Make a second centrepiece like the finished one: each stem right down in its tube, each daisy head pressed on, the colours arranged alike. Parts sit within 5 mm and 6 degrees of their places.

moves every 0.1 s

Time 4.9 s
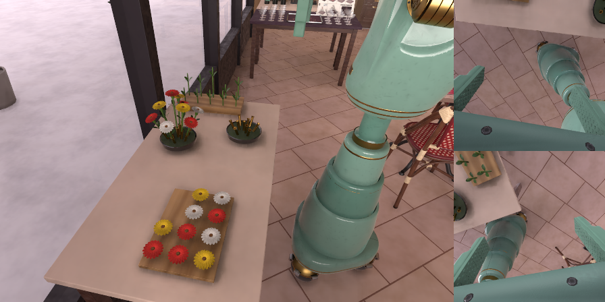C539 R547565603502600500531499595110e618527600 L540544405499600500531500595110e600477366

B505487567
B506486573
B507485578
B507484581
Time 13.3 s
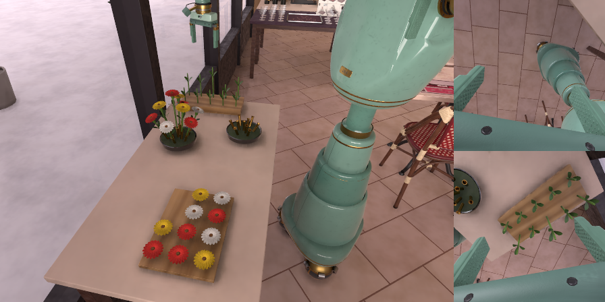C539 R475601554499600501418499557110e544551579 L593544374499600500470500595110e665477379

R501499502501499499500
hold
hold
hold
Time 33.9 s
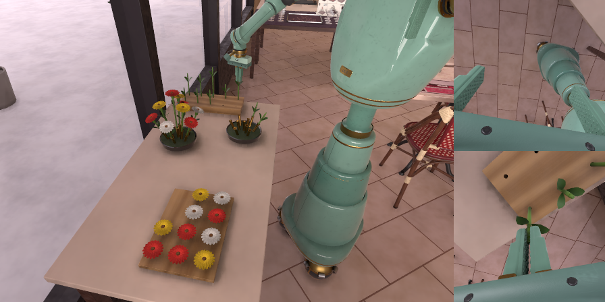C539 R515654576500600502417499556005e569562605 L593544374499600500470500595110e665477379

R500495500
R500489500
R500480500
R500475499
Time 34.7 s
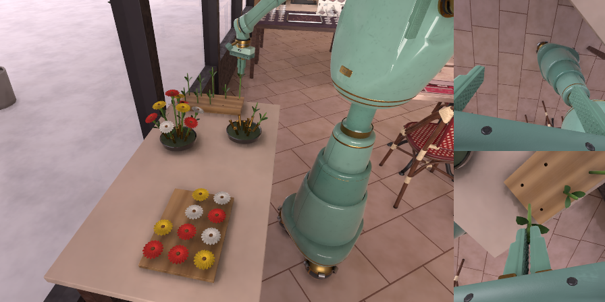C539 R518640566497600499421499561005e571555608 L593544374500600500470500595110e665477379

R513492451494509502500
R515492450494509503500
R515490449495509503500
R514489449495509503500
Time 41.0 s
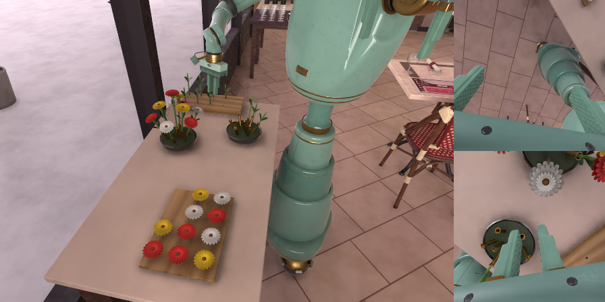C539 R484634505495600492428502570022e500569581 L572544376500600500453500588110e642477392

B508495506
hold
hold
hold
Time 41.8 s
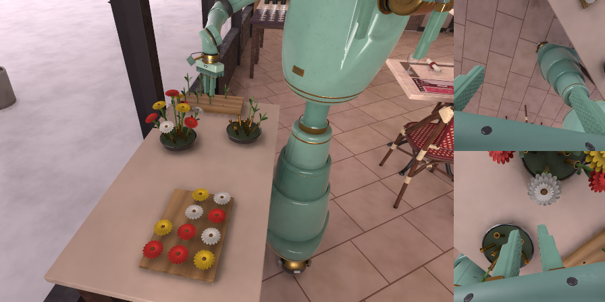C539 R481634503495600492428502569022e497569580 L571544375500600500452500588110e641477393

R499495506
R495492514
R487497525501498499500
R481506535502497499500
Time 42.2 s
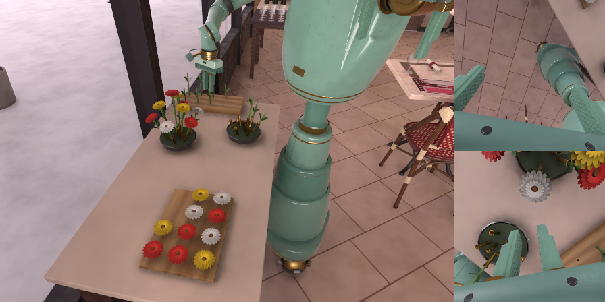C539 R479633509495600492427501568022e498566584 L571544375500600500453500588110e641477393

R476512542502497499500
R475515545502497499500
R476517546502496499500
R476517544502496500500
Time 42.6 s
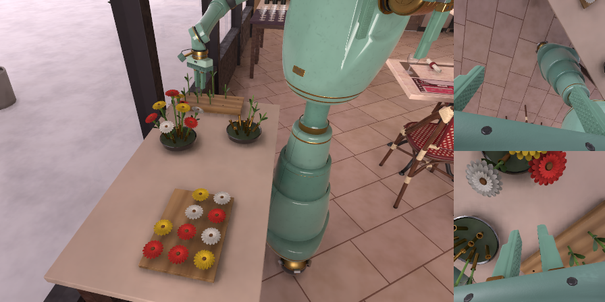C539 R469639527497600495424501564022e501562593 L571544375500600500452500588110e641477393

R476516543502497500500
R476514543502497499500
R475514544502497499500
R475515544502496499500
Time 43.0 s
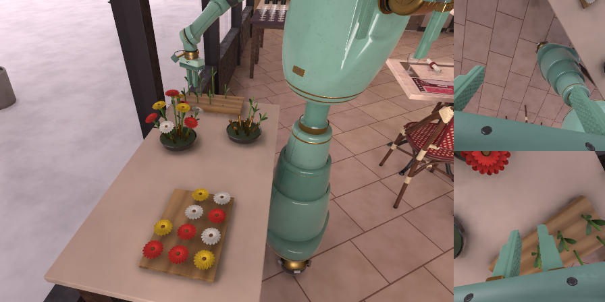C539 R459645545499600498421500561022e504561596 L571544375499600500452500588110e641477393

R476515544503496500500
R476514543503497500500
R477515540502497500500
R480517536502497500500
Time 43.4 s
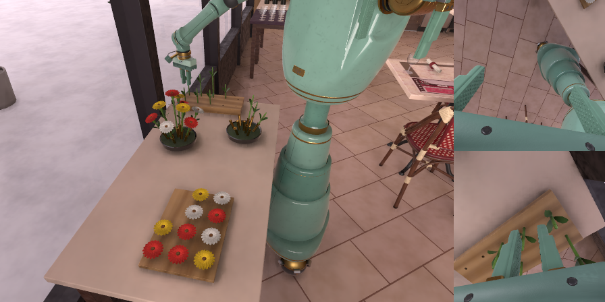C539 R449652563500600500418500557022e504563595 L571544375499600500452500588110e641477393

R486517526
R492515514
R497509505
hold
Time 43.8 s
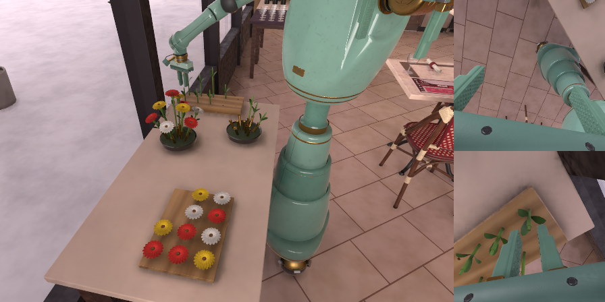C539 R444658571500600502417499556022e503567591 L571544375500600500453500588110e641477393

hold
R500500500500500500500
hold
hold
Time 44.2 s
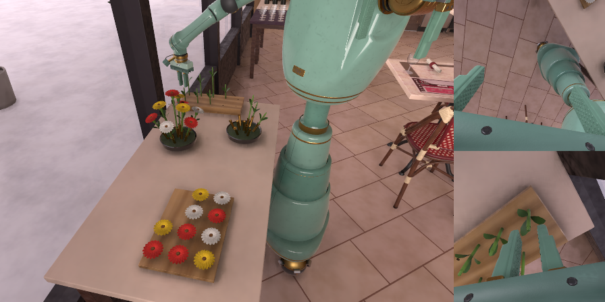C539 R444658571500600502417499556022e503567591 L571544375500600500452500588110e641477393

hold
hold
R501507500
R501514499500500500494
R500518499
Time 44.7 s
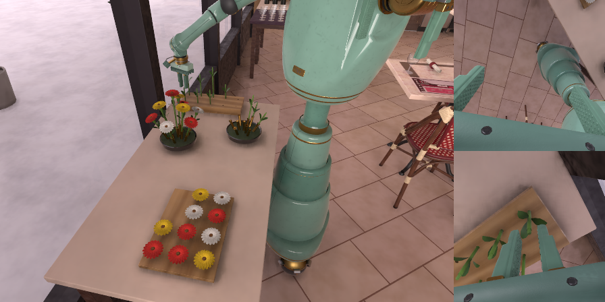C539 R445661570500600502417499555019e503569590 L571544375500600500452500588110e641477393

R499516500
R500509500
hold
hold
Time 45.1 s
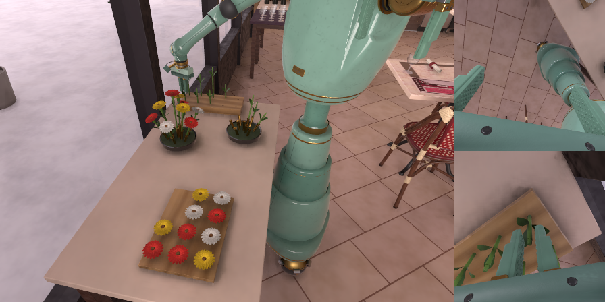C539 R444665570500600502417499556016e502571587 L571544375500600500453500588110e641477393

R500500501500500500484
hold
hold
hold
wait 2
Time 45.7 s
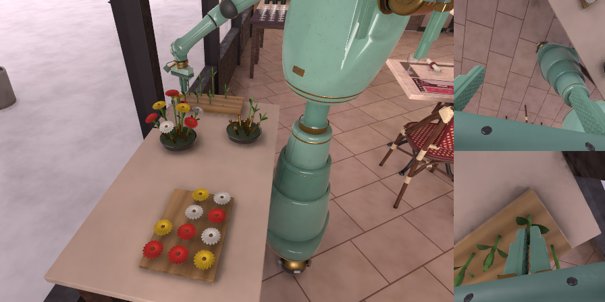C539 R444665570500600502417499555005e502572587 L571544375500600500452500588110e641477393

R500495500
R500489500
R500480501
R500474501
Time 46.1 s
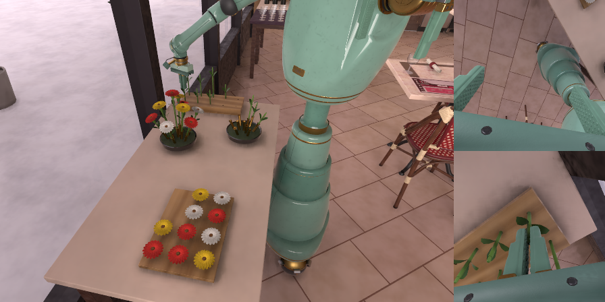C539 R444660570500600502417499555005e503569589 L571544375500600500453500588110e641477393

R501468500501499500500
R501467496502499500500
R502475481503498500500
R503486465504497500500
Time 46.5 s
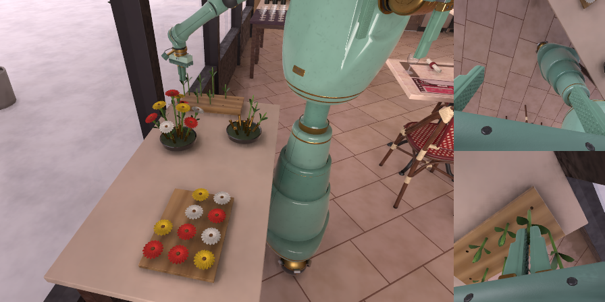C539 R445648565499600505416497554005e503562595 L571544376500600499452500588110e641477393

R509495454505496500500
R517499450505496500500
R525499450505495501500e492505486
R530497452505495501500
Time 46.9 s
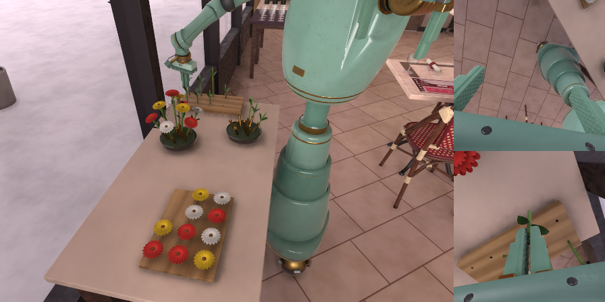C539 R453647545497599513412492548005e500565589 L571544375500600500452500588110e641477393

R533496455505496500500
R535497456505496500500
R536497458505496500500
R538497458506496500500
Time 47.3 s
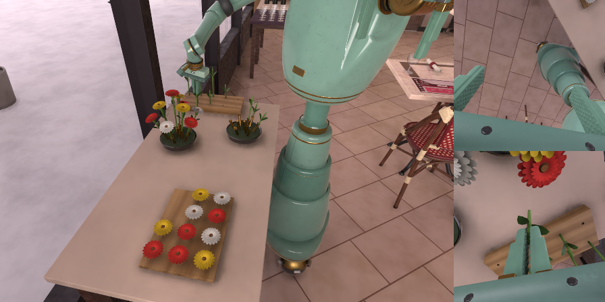C539 R467646527496598520410488542005e497568582 L571544375500600500452500588110e641477393

R539498458506496500500
R539499458505496501500
R539500458505496501500
R538499458505496500500
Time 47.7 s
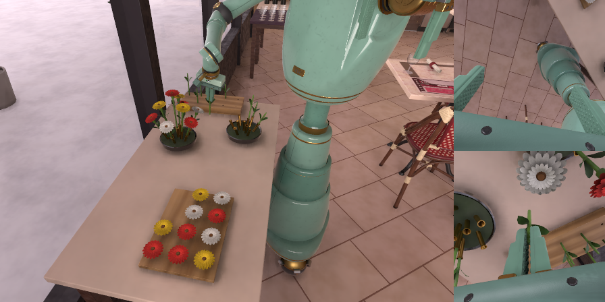C539 R484646509493596527408483535005e495574568 L571544375500600499452500588110e641477393

R539498459506495500500
R540499460506495500500
R542498461505496501500
R543498462505496501500
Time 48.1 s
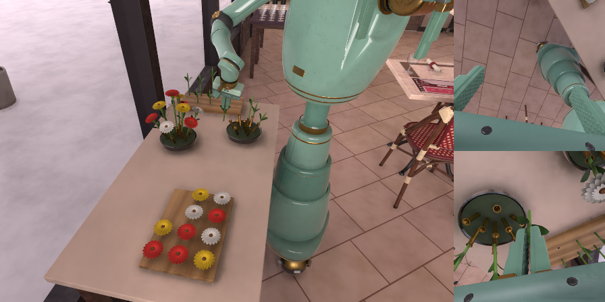C539 R500645493490594534406480528005e494578548 L571544375500600500453500588110e641477393

R544498465505496500500
R545499469505496500500
R548501478505496500500
R548503487504497500500e516507467
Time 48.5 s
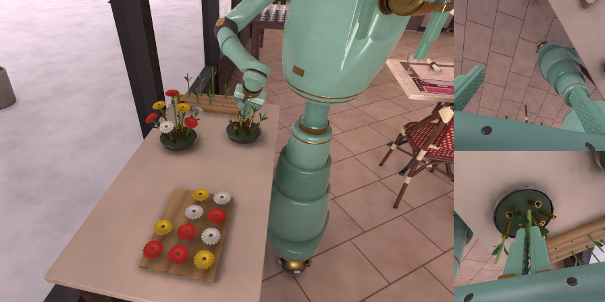C539 R520646481487591540405477520005e498579528 L571544375500600500453500588110e641477393

R536507495502498500500
R522510499501499500500
R509508501
hold
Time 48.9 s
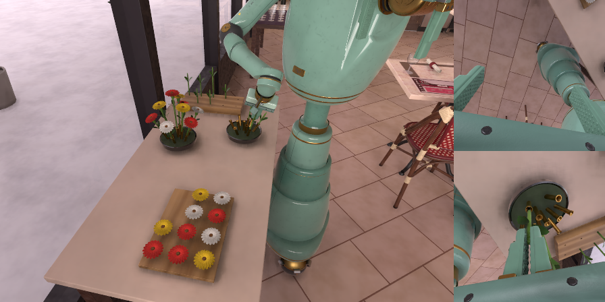C539 R528649480486590542405477519005e503583522 L571544375500600500452500588110e641477393

hold
hold
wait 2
R500499501
hold
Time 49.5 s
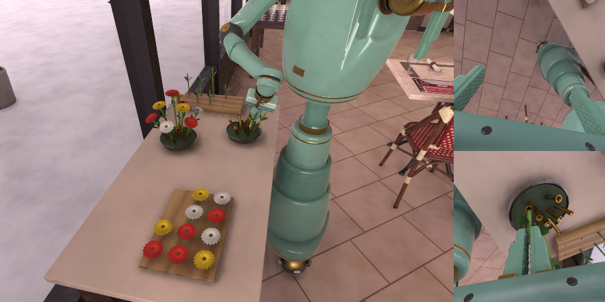C539 R528649480486590542405477519005e503583523 L571544375500600500452500588110e641477393

hold
R500500501
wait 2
R500503502
R500507503499500500500
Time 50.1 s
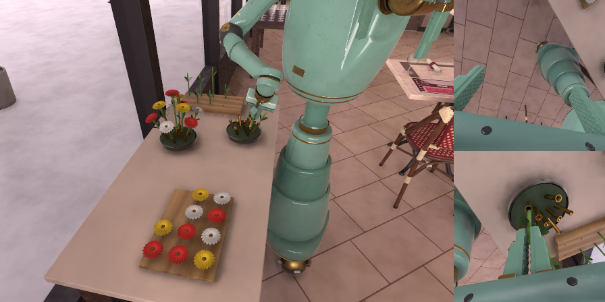C539 R528649481486590542405477519005e503583523 L571544375500600500452500588110e641477393

R499511505
R498514506
R497517507
R498520508
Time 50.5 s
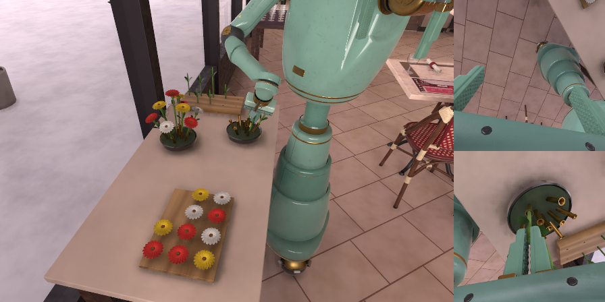C539 R527655483487590541405477519005e505586526 L571544375500600500452500588110e641477393

R497518508
R498513506
R499508504
R500505503500500500517
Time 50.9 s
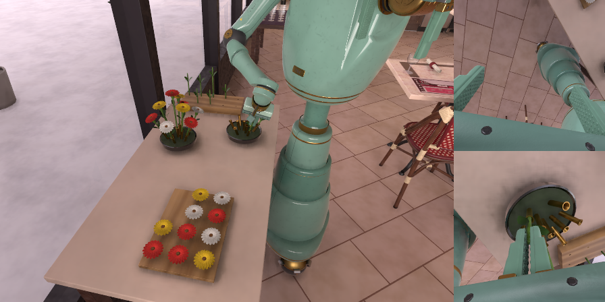C539 R526661486486590541405477519005e507589529 L571544375500600500452500588110e641477393

hold
hold
R500500500
R500499500
R501494498
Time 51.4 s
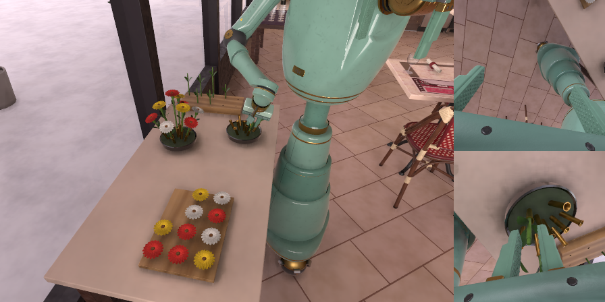C539 R526661486486590541405477519022e507589529 L571544375500600500452500588110e641477393

R502489496e499498498
R502484493
R502483492
R501488494
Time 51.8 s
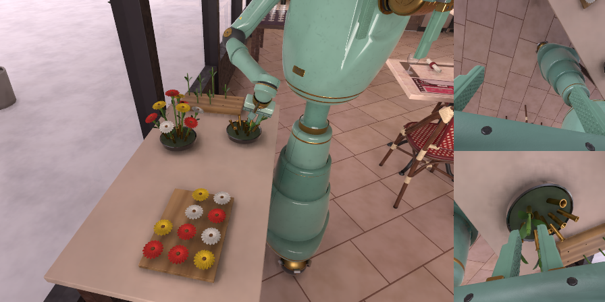C539 R527656484486590541405477519022e505587527 L571544375500600500452500588110e641477393

hold
hold
hold
R497493504
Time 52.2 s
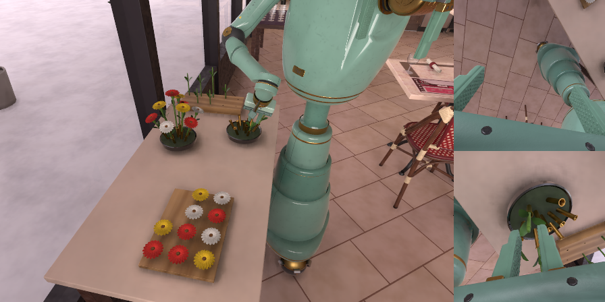C539 R527654483486590541405477519022e505587526 L571544375500600500453500588110e641477393

R493487510499500499500
R485487525497499499500
R479491539496498498500
R474494547496498498500e487493561
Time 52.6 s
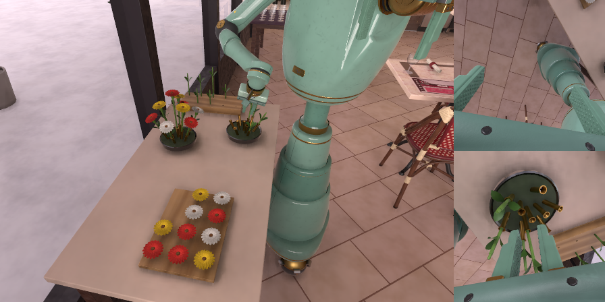C539 R520649495488592536404480518022e499583538 L571544375500600500452500588110e641477393

R472495548496498498500
R472496547495498498500
R472495545495498498500
R469494546495498498500
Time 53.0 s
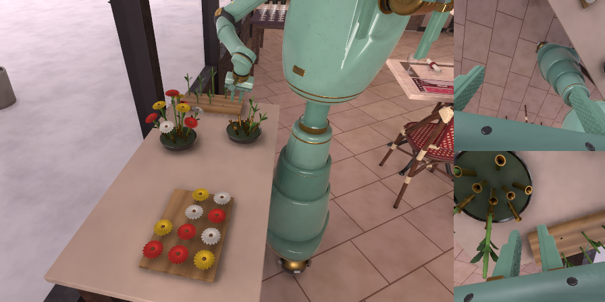C539 R508647514489595529403484516022e497578565 L571544375499600500452500588110e641477393

R468494547495498498500
R470494548495498498500
R473494548496497498500
R473493547495497498500
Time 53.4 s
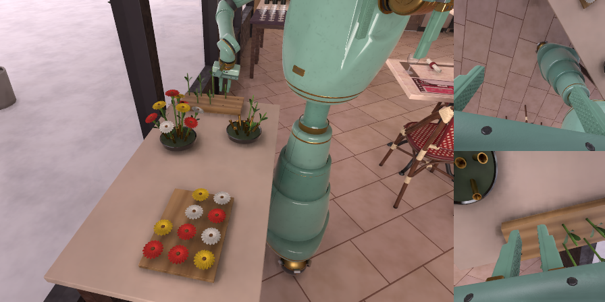C539 R496645534492597522402488514022e500567588 L571544375499600500452500588110e641477393

R473493546495498498500
R473493546495498498500
R474494547495498498500
R474494549495498498500
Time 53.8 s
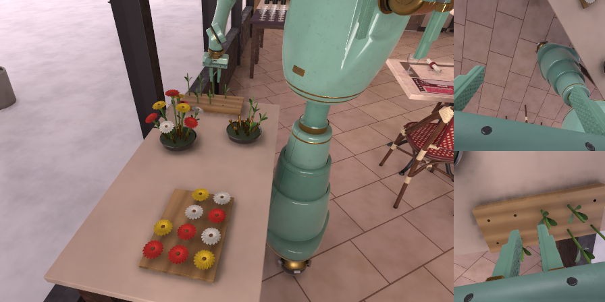C539 R485642553494599514401492512022e507553604 L571544375500600500452500588110e641477393

R473493549495497498500
R472493549495497498500
R471493548495498498500
R471495545495498498500
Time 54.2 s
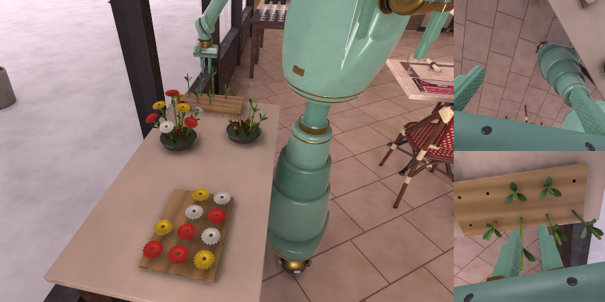C539 R473639574497600507400496509022e513542611 L571544375499600500452500588110e641477393

R472497542495498498500
R479505533496498498500
R487513523498498499500
R495519511
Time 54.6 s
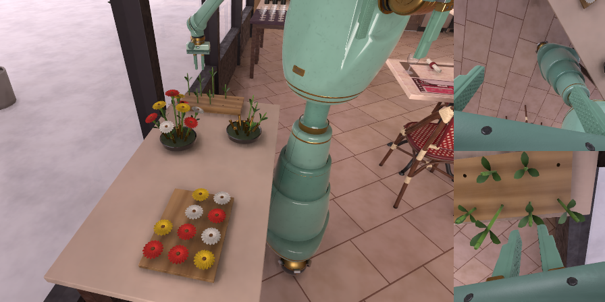C539 R465643586499600502400499507022e514542611 L571544375500600500453500588110e641477393

R499519503
R501512500500500500500
hold
R501500500
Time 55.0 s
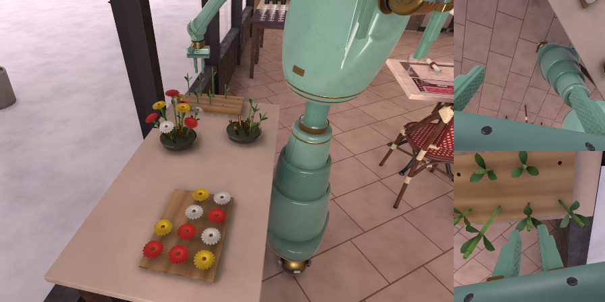C539 R465647586499600502400499507022e513545610 L571544375500600500453500588110e641477393

hold
hold
hold
R500506500
R500513500500500500494
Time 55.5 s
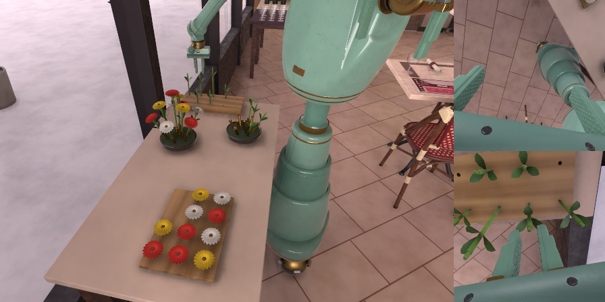C539 R465648586499600502400499507022e512545610 L571544375500600500452500588110e641477393

R499516499
R499515499
R499509499
hold
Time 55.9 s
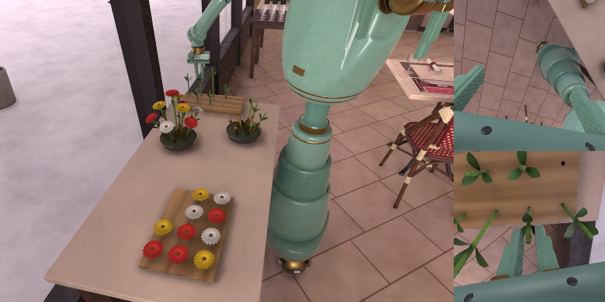C539 R465654586500600502400500507016e511549608 L571544375500600500453500588110e641477393

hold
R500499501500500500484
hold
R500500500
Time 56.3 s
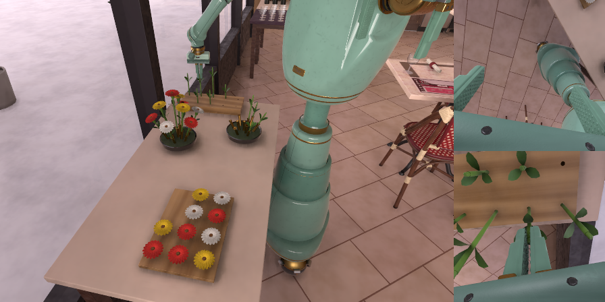C539 R465654586500600502400500507005e511549608 L571544375500600500452500588110e641477393

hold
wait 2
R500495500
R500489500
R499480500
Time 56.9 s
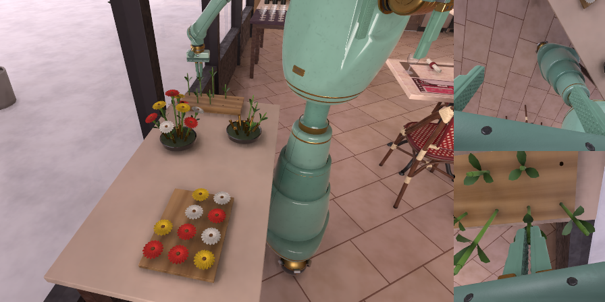C539 R465651586500600502400499507006e511548608 L571544375500600500453500588110e641477393

R499471500
R500460501500501501500
R501453502501502501500
R503449500502503500500
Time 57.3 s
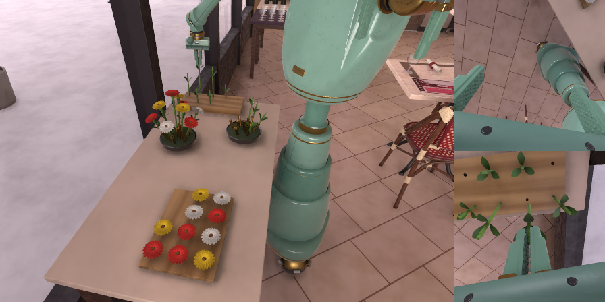C539 R464634586498600503400498508005e515539613 L571544375500600500452500588110e641477393

R505450496502504500500
R510460484502504501500
R517473472502504501500
R523488462502504500500
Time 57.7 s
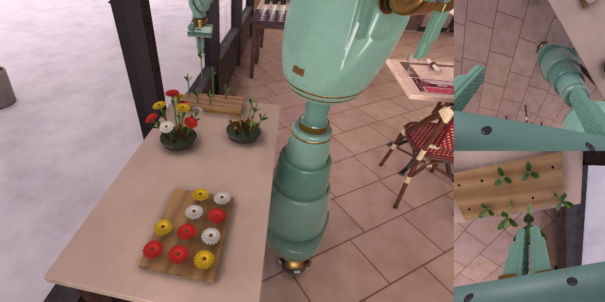C539 R470619578496600507401495514005e520530616 L571544375500600500452500588110e641477393

R527500456502504500500
R529507453502504501500
R529508453502504501500
R529507453502504501500
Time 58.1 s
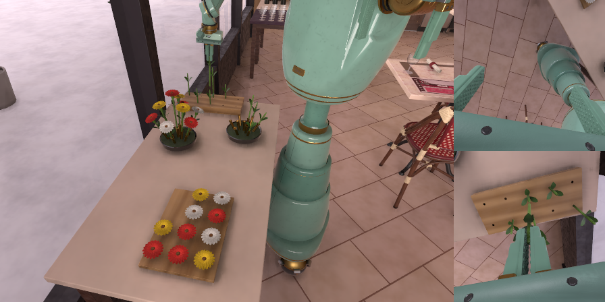C539 R481621559496599510402494520005e516536613 L571544375500600500452500588110e641477393

R529507454502504501500
R528507453502505501500e477532477
R528507452502505501500
R529507451502504501500
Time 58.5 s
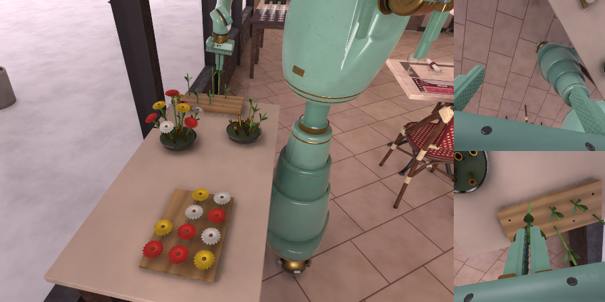C539 R493624539494599514404491526005e506549604 L571544375500600500453500588110e641477393

R530507453502504501500
R531505455502504501500
R531504456502505501500
R531505455503505501500
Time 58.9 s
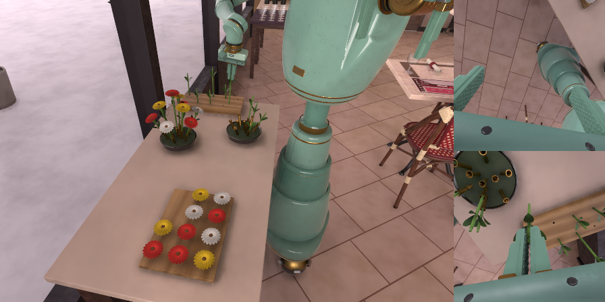C539 R506627520494598517406489531005e497564586 L571544375500600499452500588110e641477393

R529506454503504501500
R528506454502504501500
R528506454502504501500
R528506455502504501500
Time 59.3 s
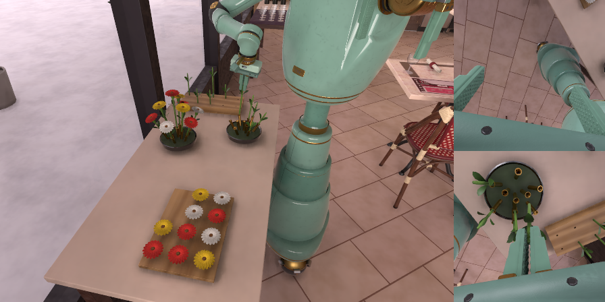C539 R517630501493597522408485536005e492572560 L571544375500600499452500588110e641477393

R526507457501504501500
R518510471
R510512486e509513486
R504509497e507510498
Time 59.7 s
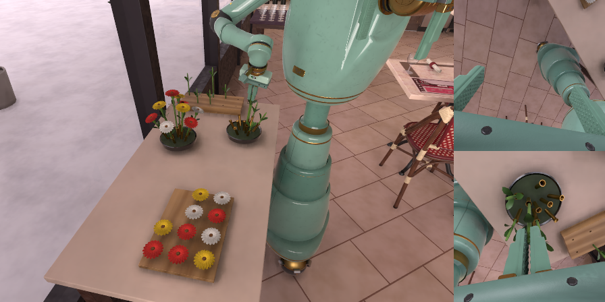C539 R524634490493597523409484538005e493576544 L571544375500600500453500588110e641477393

Re504505500
hold
R500500500
hold
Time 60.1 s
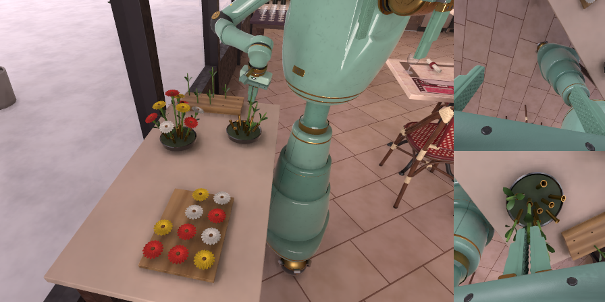C539 R524635490493597522409485538005e494578544 L571544375500600500452500588110e641477393

R501504502
R501508505
R500511506
R499514505
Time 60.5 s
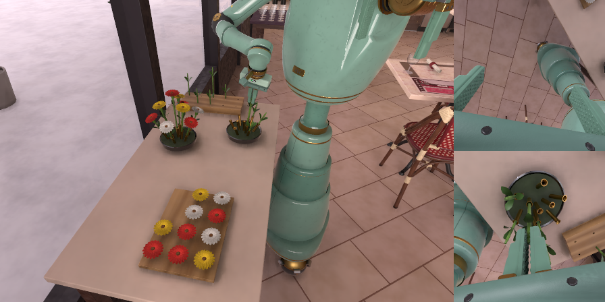C539 R524638492493597522409485538005e495579546 L571544375500600500452500588110e641477393

R498518504
R498520504
R499518503
R500515503
